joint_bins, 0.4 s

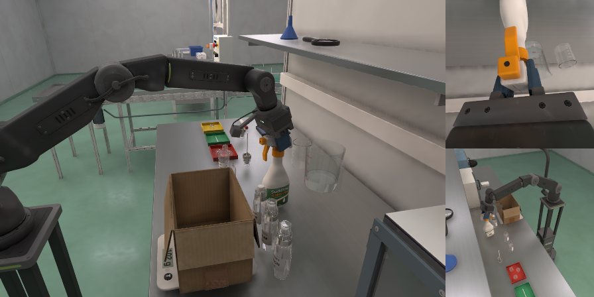R joints -13 56 44 0 58 -1, 665 106 211, 37 9 -92, -24 97 0, 24. Camera 384 -565 522, 16 89 -42, 98 -19 -2

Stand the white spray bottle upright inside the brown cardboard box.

127 110 128 127 146 130 0
